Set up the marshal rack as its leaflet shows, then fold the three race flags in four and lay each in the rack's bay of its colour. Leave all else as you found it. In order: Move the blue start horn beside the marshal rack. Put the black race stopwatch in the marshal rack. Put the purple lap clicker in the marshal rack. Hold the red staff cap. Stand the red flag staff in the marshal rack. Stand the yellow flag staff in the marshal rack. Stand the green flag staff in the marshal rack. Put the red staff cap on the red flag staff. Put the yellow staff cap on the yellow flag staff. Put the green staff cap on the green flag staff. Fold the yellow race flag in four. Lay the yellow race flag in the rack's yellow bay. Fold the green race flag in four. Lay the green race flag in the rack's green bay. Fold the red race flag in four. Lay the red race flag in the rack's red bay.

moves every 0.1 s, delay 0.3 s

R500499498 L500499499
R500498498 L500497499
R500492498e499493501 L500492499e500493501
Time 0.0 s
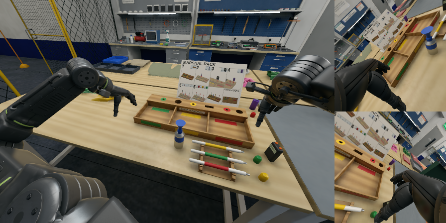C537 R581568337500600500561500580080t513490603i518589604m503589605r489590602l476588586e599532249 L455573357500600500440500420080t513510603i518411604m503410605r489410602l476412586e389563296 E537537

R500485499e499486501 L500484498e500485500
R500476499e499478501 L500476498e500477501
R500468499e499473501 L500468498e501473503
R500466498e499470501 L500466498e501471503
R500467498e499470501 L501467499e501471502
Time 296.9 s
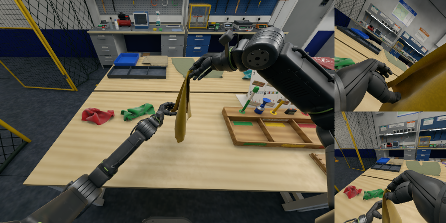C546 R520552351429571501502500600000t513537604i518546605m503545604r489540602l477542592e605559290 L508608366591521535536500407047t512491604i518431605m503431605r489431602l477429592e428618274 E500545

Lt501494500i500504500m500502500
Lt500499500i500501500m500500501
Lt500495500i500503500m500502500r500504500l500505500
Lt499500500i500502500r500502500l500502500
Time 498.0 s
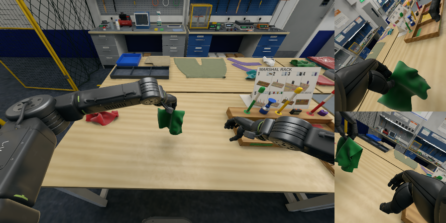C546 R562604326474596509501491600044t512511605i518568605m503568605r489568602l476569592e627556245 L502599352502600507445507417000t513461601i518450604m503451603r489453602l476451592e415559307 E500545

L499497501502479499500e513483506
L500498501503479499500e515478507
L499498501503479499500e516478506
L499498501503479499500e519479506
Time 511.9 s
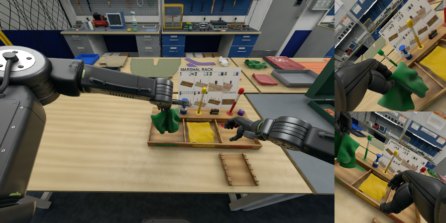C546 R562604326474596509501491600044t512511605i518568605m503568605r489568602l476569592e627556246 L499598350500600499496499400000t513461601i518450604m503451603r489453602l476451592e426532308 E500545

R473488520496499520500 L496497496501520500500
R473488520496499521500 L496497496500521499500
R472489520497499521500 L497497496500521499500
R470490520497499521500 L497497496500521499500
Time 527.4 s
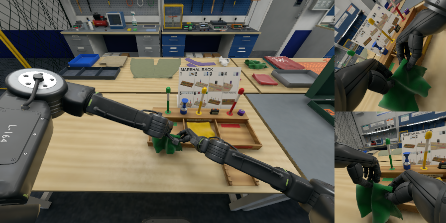C546 R511627334425565511514500599000t513536604i517548606m503548605r490542602l477544592e603600267 L498624338488599502456496410000t513461601i518450604m503451603r489453602l476451592e425545310 E500545

R501513530 L501511529
R501513529 L501511527
R500511525e489498516 L500510524
R500508519 L499507518
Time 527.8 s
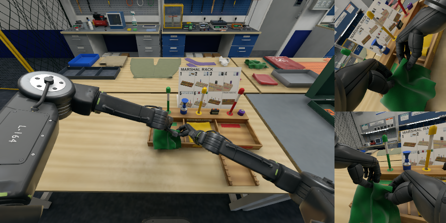C546 R511631345425566511514500599000t513536604i517548606m503548605r490542602l477544592e600600272 L498628349488599502456496410000t513461601i518450604m503451603r489453602l476451592e428547311 E500545

R499504512 L499504511
hold
hold
hold
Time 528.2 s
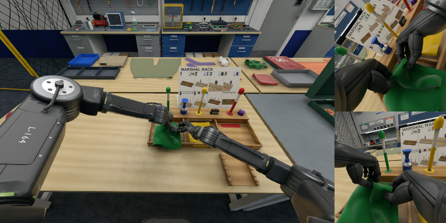C546 R511635353425565511514500599000t513536604i517548606m503548605r490542602l477544592e597599276 L498631356488599502456496410000t513461601i518450604m503451603r489453602l476451592e430550311 E500545

L499499499501500500500
hold
hold
hold
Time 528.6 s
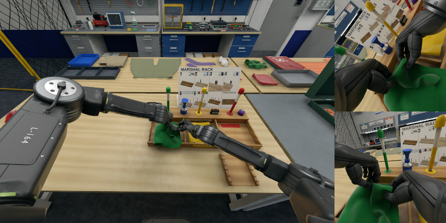C546 R511635354425566511515499599000t513536604i517548606m503548605r490542602l477544592e597599276 L498631357488599502456497410000t513461601i518450604m503451603r489453602l476451592e430550312 E500545

hold
L500499499
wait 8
R499492499500499499500 L499493497500499499500
R499484499500498498500 L499486496500498497500
R499473498499497496500 L499476494499497496500
R499466498499496495500 L499470492499496494500e489482496
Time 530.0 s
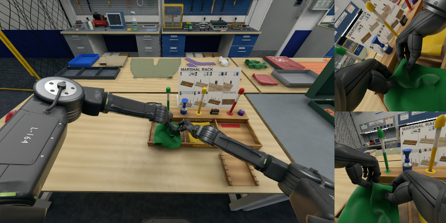C546 R511635354425566511515500599000t513536604i517548606m503548605r490542602l477544592e597599276 L498631357488599503456497410000t513461601i518450604m503451603r489453602l476451592e430550311 E500545

R499461496499495494500 L498467491499495494500
R500460494499494494500 L498465491499495493500
R500461493499494493500 L498465490499494492500
R499461493499494492500e506472515 L499465490499494491500
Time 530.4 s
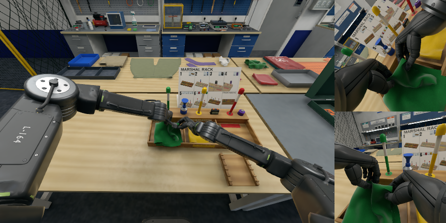C546 R511627353428569509512500599000t513536604i517548606m503548605r490542602l477544592e599594280 L498624356492600502459499409000t513461601i518450604m503451603r489453602l476451592e427545310 E500545

R499461493499494491500e504471516 L499465490499494491500
R500460493499494490500 L500465491499495491500
R501459492499494490500 L501464491499495491500
R503457492499494490500 L502465490499495490500
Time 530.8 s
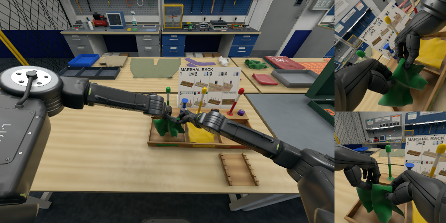C546 R511615352433574504505500600000t513536604i517547606m503548605r490542602l477544592e602585284 L498613353501600501465501406000t513461601i518450604m503451603r489453602l476451592e421540308 E500545

R504458491499494490500 L503464488499495490500e488487492
R504461491499495491500 L503466487499495490500e489487492
R503468491500495492500 L504471489499495492500
R502475493500496494500 L503479491499496494500
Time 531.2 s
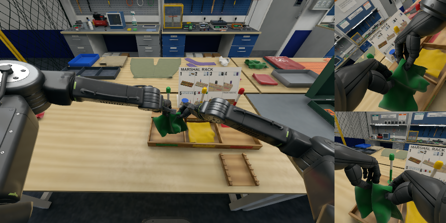C546 R512602349441581499499501600000t513536604i517547606m503548605r490542602l477544592e603576288 L499602350511599500470504405000t513461601i518450604m503451603r489453602l476451592e416536305 E500545

R502484495 L502487495
hold
L500498498500500499500
hold
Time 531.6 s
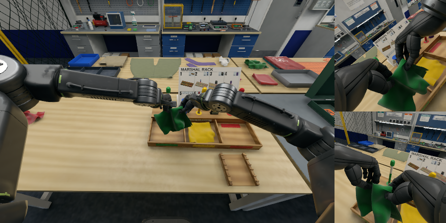C546 R514592347449586496494501600000t513535604i517547606m503548605r490542602l477544592e603571290 L501593347520598500476505403000t513461601i518450604m503451603r489453602l476451592e414533304 E500545

hold
hold
hold
hold
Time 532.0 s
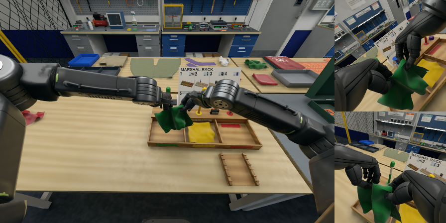C546 R514591347449586495494502600000t513535604i517547606m503548605r490542602l477544592e603570290 L501592347521598500476505403000t513461601i518450604m503451603r489453602l476451592e414533303 E500545

hold
R500499500
hold
hold
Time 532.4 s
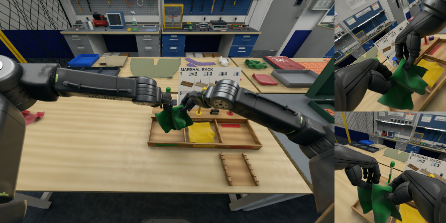C546 R514591347449586495494502600000t513535604i517547606m503548605r490542602l477544592e603570290 L501592347521598500476505403000t513461601i518450604m503451603r489453602l476451592e414533303 E500545

hold
hold
hold
hold
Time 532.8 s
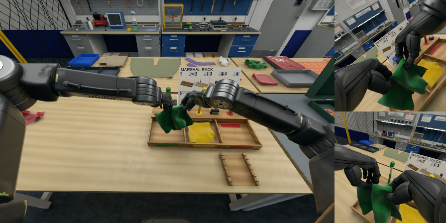C546 R514591347449586495494502600000t513535604i517547606m503548605r490542602l477544592e603570290 L501592347521598500476505403000t513461601i518450604m503451603r489453602l476451592e414533303 E500545

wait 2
Lt501495498i500506498r500499500l500499500
Lt500505501i499500500m500496501r500494500l500494501
Lt500516503i500493501m500491502r500492500l501492500
Lt500520503i500491501m500490502r500489500l500490500
Li500491501r500491500l501493500
Li500496500l500494500
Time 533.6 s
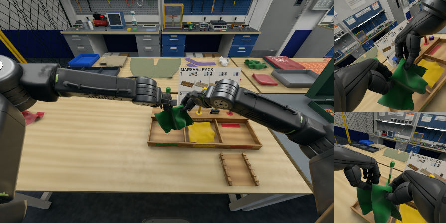C546 R514591347449586495494502600000t513535604i517547606m503548605r490542602l477544592e603570290 L501592347521598500476505403004t513465602i517449605m503447604r489449602l476447592e414533303 E500545

Ll500497500
hold
hold
hold
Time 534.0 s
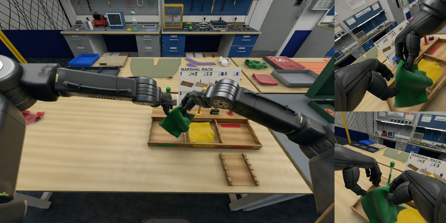C546 R514591347449586495494502600000t513535604i517547606m503548605r490542602l477544592e603570290 L501592347521598500476505403027t513481604i517441605m503441605r489440602l477439592e414533303 E500545

hold
hold
hold
L496492499t500503500i500497500m500497500r500497500l500497500
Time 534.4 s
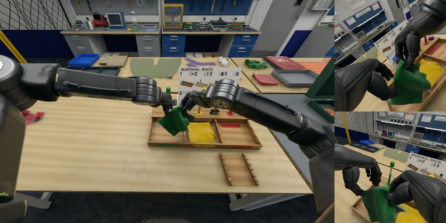C546 R514591347449586495494502600000t513535604i517547606m503548605r490542602l477544592e603570290 L501592347521598500476505403028t513481604i517441605m503441605r489440602l477438592e414533303 E500545

L492486499500500499500
L485486499499499495500t500508500i500492500m500492500r500492500l500492500
L480491499498497490500t500508500i500492500m500492500r500492500l500492500
L477496500497496485500r500494500
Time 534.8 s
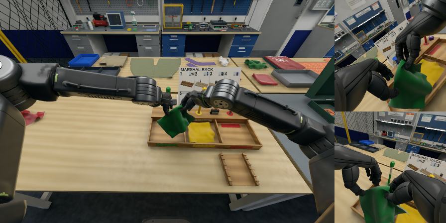C546 R514591347449586495494502600000t513535604i517547606m503548605r490542602l477544592e603570290 L500591347521598500476505403032t513483604i517439605m503438605r489438602l477436592e413533303 E500545

L476499500497495482500
L476501500496495481500e466519481
L477502500496495481500e468519480
L478504499496495480500e469521479
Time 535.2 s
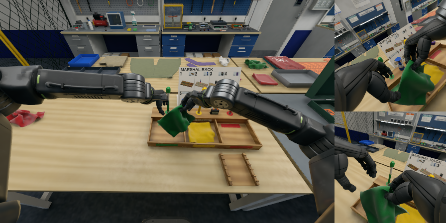C546 R514591347449586495494502600000t513535604i517547606m503548605r490542602l477544592e603570290 L493589347537593498481506402047t513490604i517431605m503431605r489430602l477428592e404536298 E500545

L479505498497495480500e472523479
L480507498497495480500
R500500499 L480508499497495480500
L481509499496495480500
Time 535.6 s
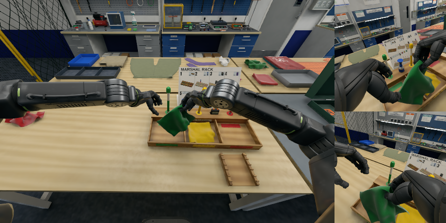C546 R514591347449586495494502600000t513535604i517547606m503548605r490542602l477544592e603570290 L488589347554584497487505401047t513491604i517431605m503431605r489430602l477428592e393542292 E500545

L482510499496495480500
L485512499496495480500
L487514500496495481500
L490514499497496484500
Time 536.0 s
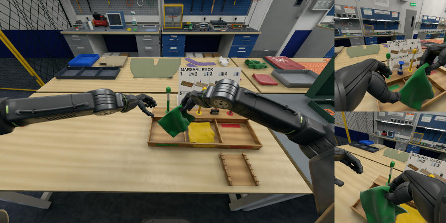C546 R514591347449586495494502600000t513535604i517547606m503548605r490542602l477544592e603570290 L482591347571571498493503400047t513491604i517431605m503431605r489430602l477428592e386550285 E500545

L493511499498497487500
L496507498499498492500
hold
hold
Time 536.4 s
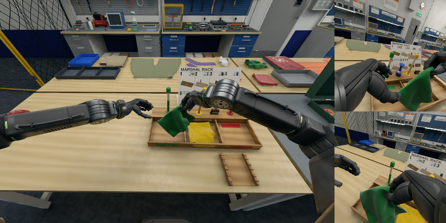C546 R514591347449586495494502600000t513535604i517547606m503548605r490542602l477544592e603570290 L479596348584555499499500400047t513491604i517431605m503431605r489430602l477428592e383558280 E500545

hold
hold
hold
hold
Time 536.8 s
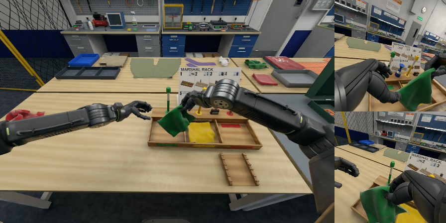C546 R514591347449586495494502600000t513535604i517547606m503548605r490542602l477544592e603570290 L478596347585553499499500400047t513491604i517431605m503431605r489430602l477428592e382560279 E500545

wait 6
L501499499
hold
hold
L503506500
L505514502500500499500
L507523503500500498500
L508528504500500497500
L511527503
L513525501500499498500
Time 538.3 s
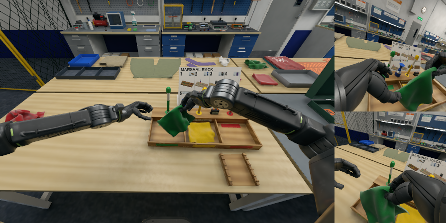C546 R514591347449586495494502600000t513535604i517547606m503548605r490542602l477544592e603570290 L479599348585552499499500400047t513491604i517431605m503431605r489430602l477428592e383563280 E500545

L516520500
L518516500
L520513500
L520510499
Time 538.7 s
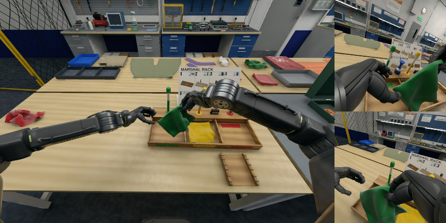C546 R514591347449586495494502600000t513535604i517547606m503548605r490542602l477544592e603570290 L483608349586550499499500400047t513491604i517431605m503431605r489430602l477428592e386571282 E500545

L518506499
L514504498
hold
hold
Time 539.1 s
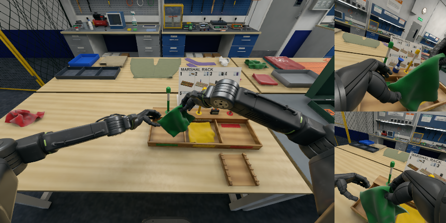C546 R514591347449586495494502600000t513535604i517547606m503548605r490542602l477544592e603570290 L489612349587550500500499400047t513491604i517431605m503431605r489430602l477428592e390578284 E500545

hold
hold
hold
Lt500496500i500503500m500503500r500503500l500502500
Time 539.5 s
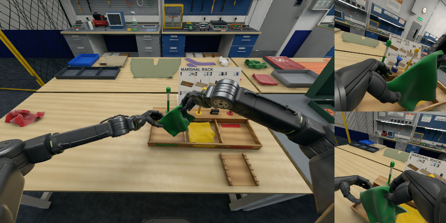C546 R514591347449586495494502600000t513535604i517547606m503548605r490542602l477544592e603570290 L491612349587550500500500400047t513491604i517431605m503431605r489430602l477428592e392579284 E500545

Lt500495500i500502500m500501500r500506500l500507500
Lt500490500i500504500m500503500r500506500
Lt500499500i500501500m500501499r500503500l500502500
Lt500496500i500504500m500503500r500504500l500504500
Lt500500501i500502500r500502500l500501500
Lt500498500i500504500m500505500l500502500
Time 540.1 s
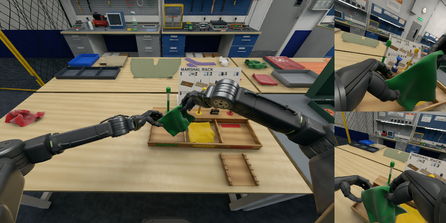C546 R514591347449586495494502600000t513535604i517547606m503548605r490542602l477544592e603570290 L491612349587550500500500400037t513484604i517434605m503433605r489436602l477434592e392579284 E500545

Lt500497500i500502500m500501500r500503500l500503500
Lt500498500m500502500l500501500
Li500502500m500503500r500504500l500504500
Lt500496500i500502500m500502500r500503500l500503500
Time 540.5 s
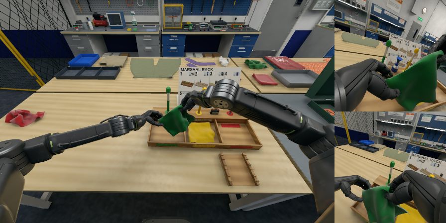C546 R514591347449586495494502600000t513535604i517547606m503548605r490542602l477544592e603570290 L491612349587550500500500400033t513483604i517438605m503437605r489438602l476437592e392579284 E500545

Lt500491498i500505499m500503499r500503500l500504500
Lt501487497i500507499m500504499r500503500l501503500
Ll501503500
Li500504500m500503500r500502500l500503500
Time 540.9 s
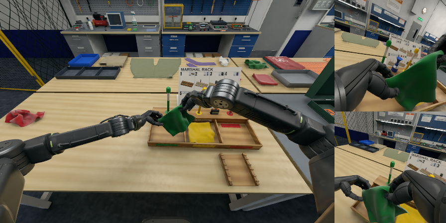C546 R514591347449586495494502600000t513535604i517547606m503548605r490542602l477544592e603570290 L491612349587550500500500400026t513478604i517440605m503439605r489443602l476441592e392579284 E500545

Lt500496499i500503500m500503500r500503500l500503500
Li500503500
Lt500497500m500503500r500503500l500502500
Li500503500l500502500
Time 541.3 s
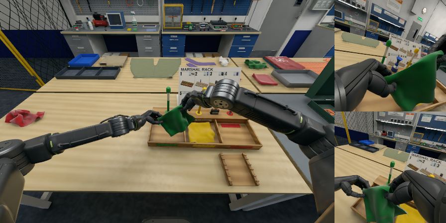C546 R514591347449586495494502600000t513535604i517547606m503548605r490542602l477544592e603570290 L491612349587550500500500400011t514468602i517446604m503443604r489446602l477444592e392579284 E500545

Lt500498500m500503500r500502500l500503500
Lt500497499i500503499r500503500l500503500
Li500503499m500503499l500503500
Lt500497499r500503500
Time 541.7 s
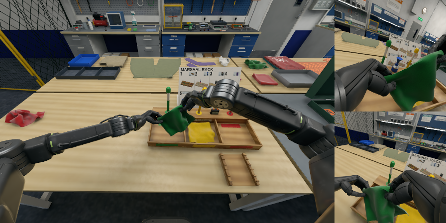C546 R514591347449586495494502600000t513535604i517547606m503548605r490542602l477544592e603570290 L491612349587550500500500400005t514466602i517450604m503446604r489448602l477447592e392579284 E500545

Lt500498500m500502500
hold
Ll500501500
Lt500497500i500503500m500501500r500501500
Lt500497499l500502500
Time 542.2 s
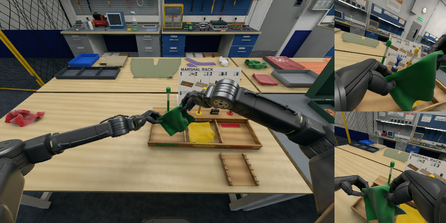C546 R514591347449586495494502600000t513535604i517547606m503548605r490542602l477544592e603570290 L491612349587550500500500400001t514464602i517451604m503449604r489452602l477450592e392579284 E500545

Lt500496499i500504499m500502500r500501500
Lm500503500r500502500l500502500
Lt500495498
Li500505499m500502499
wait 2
Lr500501500l500501500
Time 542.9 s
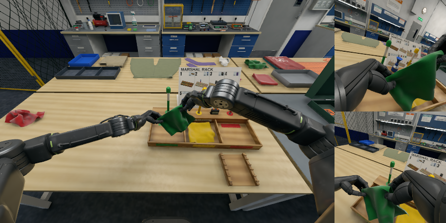C546 R514591347449586495494502600000t513535604i517547606m503548605r490542602l477544592e603570290 L491612349587550500500500400000t514464602i518451605m503451605r489454602l476453592e392579284 E500545

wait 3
R501500498500501503500 L499496499500501503500e499488505
R502500497500501506500 L497492498500501506500e498480507
R504502496500502511500 L494487497500500511500e497472509
R505503494501502515500 L493484496500500515500e497467510
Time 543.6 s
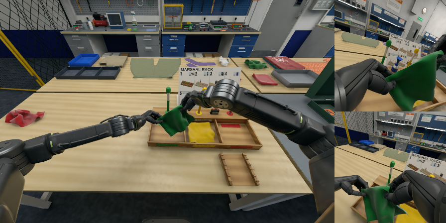C546 R514591347449586495494502600000t513535604i517547606m503548605r490542602l477544592e603570290 L491612349587550500500500400000t514464602i518451605m503451604r489455602l476454592e392579285 E500545

R506504493501503517500 L492482495500500517500e498465510
R504505492501503518500 L492481495500501518500
R502507492500503519500 L491481495500501519500
R500509492500503518500 L492482494500501519500
